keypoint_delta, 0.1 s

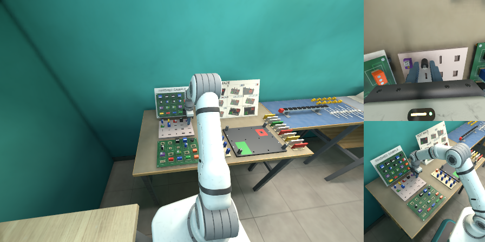R 50 623 692, -1 100 0, 11 0 -99, 26. Camera 1470, 0 67 75, 100 0 0

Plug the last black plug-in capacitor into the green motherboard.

R500510500500501500500501500
